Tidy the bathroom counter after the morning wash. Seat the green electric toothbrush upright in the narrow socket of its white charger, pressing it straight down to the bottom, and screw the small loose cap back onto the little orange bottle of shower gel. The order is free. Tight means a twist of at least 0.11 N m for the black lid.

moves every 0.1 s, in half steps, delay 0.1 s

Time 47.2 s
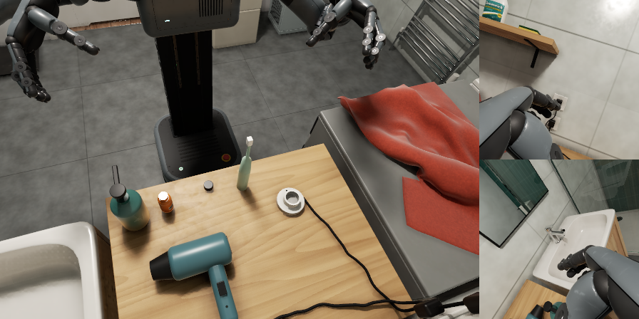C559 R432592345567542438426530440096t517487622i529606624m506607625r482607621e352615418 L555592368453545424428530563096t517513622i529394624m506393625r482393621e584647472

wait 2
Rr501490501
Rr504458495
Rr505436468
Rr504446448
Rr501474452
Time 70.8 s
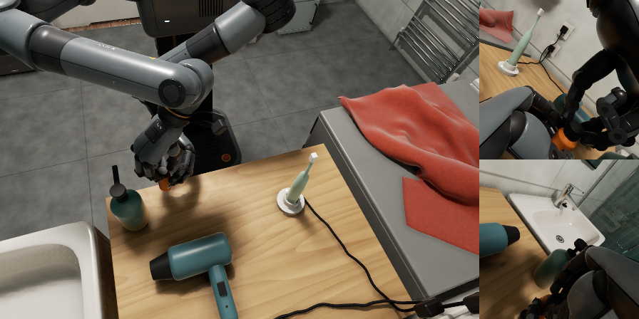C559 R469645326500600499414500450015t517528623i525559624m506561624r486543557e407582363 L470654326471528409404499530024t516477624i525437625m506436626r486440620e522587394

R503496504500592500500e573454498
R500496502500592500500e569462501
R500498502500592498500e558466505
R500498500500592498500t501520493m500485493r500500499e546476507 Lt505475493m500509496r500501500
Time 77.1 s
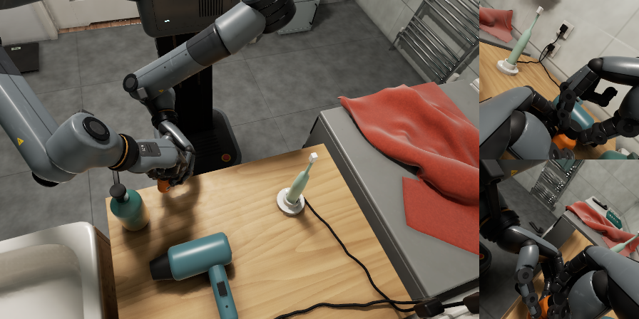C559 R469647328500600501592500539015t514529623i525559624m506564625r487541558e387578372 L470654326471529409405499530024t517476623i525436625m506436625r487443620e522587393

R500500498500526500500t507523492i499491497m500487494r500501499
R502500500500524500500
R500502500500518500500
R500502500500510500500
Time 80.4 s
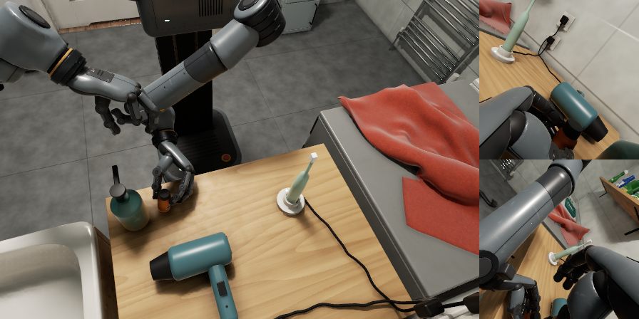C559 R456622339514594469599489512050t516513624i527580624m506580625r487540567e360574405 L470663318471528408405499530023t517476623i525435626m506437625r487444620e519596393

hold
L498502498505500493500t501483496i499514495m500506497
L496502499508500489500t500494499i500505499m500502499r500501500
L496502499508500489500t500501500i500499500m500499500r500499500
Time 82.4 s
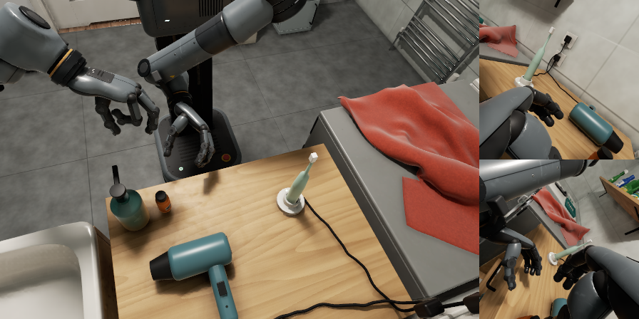C559 R456622339514594469599489512050t516513624i527580624m506580625r487540567e360574405 L479654341474535410405506530065t517494624i527413624m506413625r484413621e527581394

hold
hold
hold
hold
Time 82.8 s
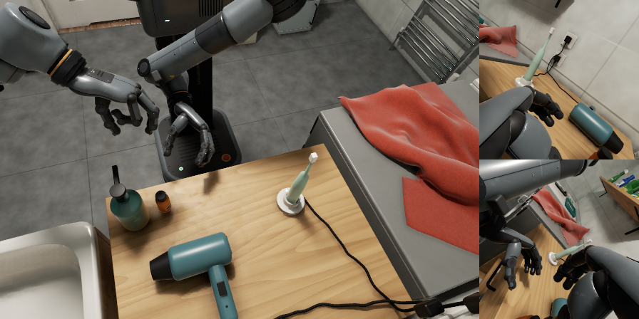C559 R456622339514594469599489512050t516513624i527580624m506580625r487540567e360574405 L479654341474535410405506530065t517494624i527413624m506413625r484413621e527581394

hold
hold
hold
hold
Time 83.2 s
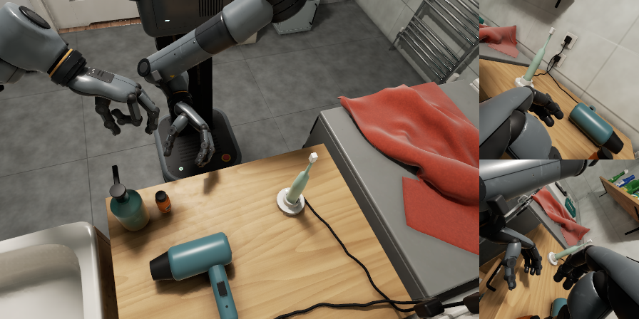C559 R456622339514594469599489512050t516513624i527580624m506580625r487540567e360574405 L479654341474535410405506530065t517494624i527413624m506413625r484413621e527581394

done
